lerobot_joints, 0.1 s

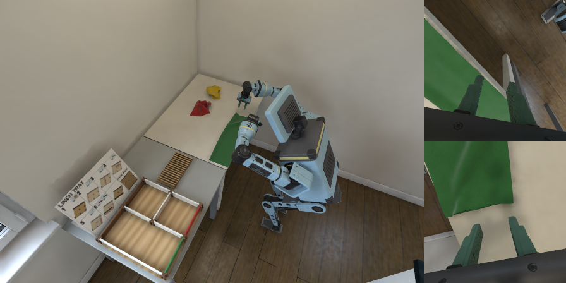R joints 131 46 -83 77 90 -99 -61, 620 -340 895, 6 0 -100, 100 4 6, 41. L joints 143 12 -92 101 -77 88 -54, 457 -13 906, 7 -1 -100, -62 79 -5, 36. Torso joints 277. Base. Camera 229 1110 2191, 26 -59 -77, -89 -45 4
{"right_j1.pos": 130.5, "right_j2.pos": 46.2, "right_j3.pos": -83.0, "right_j4.pos": 77.2, "right_j5.pos": 89.7, "right_j6.pos": -98.8, "right_j7.pos": -61.3, "right_grip.pos": 37, "left_j1.pos": 142.8, "left_j2.pos": 12.4, "left_j3.pos": -92.2, "left_j4.pos": 100.8, "left_j5.pos": -76.8, "left_j6.pos": 87.9, "left_j7.pos": -53.9, "left_grip.pos": 33, "t1.pos": 277.4, "forward.pos": 0.0, "left.pos": 0.0, "turn_left.pos": 0.0}

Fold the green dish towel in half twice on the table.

{"right_j1.pos": 130.2, "right_j2.pos": 43.7, "right_j3.pos": -83.1, "right_j4.pos": 72.7, "right_j5.pos": 89.4, "right_j6.pos": -98.8, "right_j7.pos": -63.3, "right_grip.pos": 37, "left_j1.pos": 141.6, "left_j2.pos": 7.7, "left_j3.pos": -91.3, "left_j4.pos": 98.3, "left_j5.pos": -76.8, "left_j6.pos": 88.3, "left_j7.pos": -60.5, "left_grip.pos": 32, "t1.pos": 277.3, "forward.pos": 0.0, "left.pos": 0.0, "turn_left.pos": 0.0}
